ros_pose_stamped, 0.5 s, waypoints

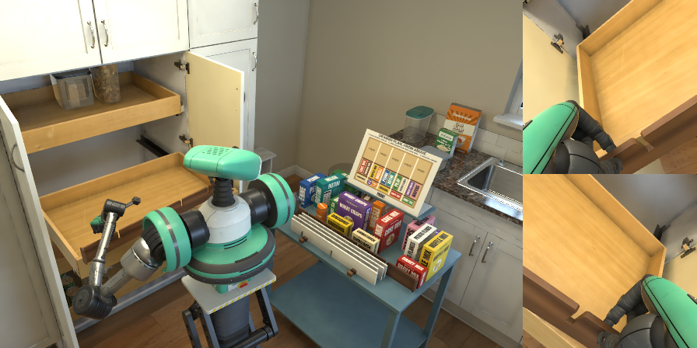R 537 -273 1074, -1 0 -100, 98 22 -1, 0, tips 15 39 124, 16 55 125, 6 45 63, -10 43 56, -22 42 51. L 419 273 1076, 0 1 -100, -97 -23 0, 0, tips 15 -39 123, 16 -55 125, 6 -45 63, -10 -42 56, -22 -42 51. Base. Camera -975 593 2153, 69 -52 -50, -59 -81 4
right_pose: {position: {x: 0.5371, y: -0.2734, z: 1.0743}, orientation: {x: -0.624, y: -0.782, z: 0.003, w: 0.002}}
right_gripper: {position: 0.0000}
right_thumb: {thumb_x: 0.0150, thumb_y: 0.0391, thumb_z: 0.1236}
right_index: {index_x: 0.0163, index_y: 0.0550, index_z: 0.1250}
right_middle: {middle_x: 0.0064, middle_y: 0.0451, middle_z: 0.0625}
right_ring: {ring_x: -0.0103, ring_y: 0.0430, ring_z: 0.0556}
right_little: {little_x: -0.0220, little_y: 0.0421, little_z: 0.0506}
left_pose: {position: {x: 0.4188, y: 0.2728, z: 1.0760}, orientation: {x: -0.783, y: 0.622, z: 0.003, w: 0.005}}
left_gripper: {position: 0.0000}
left_thumb: {thumb_x: 0.0148, thumb_y: -0.0391, thumb_z: 0.1235}
left_index: {index_x: 0.0164, index_y: -0.0549, index_z: 0.1248}
left_middle: {middle_x: 0.0064, middle_y: -0.0450, middle_z: 0.0627}
left_ring: {ring_x: -0.0104, ring_y: -0.0425, ring_z: 0.0559}
left_little: {little_x: -0.0221, little_y: -0.0423, little_z: 0.0508}
base: {forward: 0.0000, left: 0.0000, turn_left: 0.000}

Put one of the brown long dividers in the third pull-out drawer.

right_pose: {position: {x: 0.5359, y: -0.2713, z: 1.0749}, orientation: {x: -0.623, y: -0.782, z: 0.003, w: 0.001}}
right_thumb: {thumb_x: 0.0220, thumb_y: 0.0771, thumb_z: 0.1016}
right_index: {index_x: 0.0253, index_y: 0.0180, index_z: 0.1000}
right_middle: {middle_x: 0.0064, middle_y: 0.0451, middle_z: 0.0624}
right_ring: {ring_x: -0.0105, ring_y: 0.0433, ring_z: 0.0555}
right_little: {little_x: -0.0215, little_y: 0.0416, little_z: 0.0509}
left_pose: {position: {x: 0.4184, y: 0.2731, z: 1.0761}, orientation: {x: -0.782, y: 0.624, z: 0.002, w: 0.005}}
left_thumb: {thumb_x: 0.0212, thumb_y: -0.0771, thumb_z: 0.1015}
left_index: {index_x: 0.0244, index_y: -0.0191, index_z: 0.1014}
left_middle: {middle_x: 0.0064, middle_y: -0.0450, middle_z: 0.0632}
left_ring: {ring_x: -0.0102, ring_y: -0.0424, ring_z: 0.0562}
left_little: {little_x: -0.0216, little_y: -0.0418, little_z: 0.0511}
base: {forward: 0.0284, left: -0.0295, turn_left: 0.122}
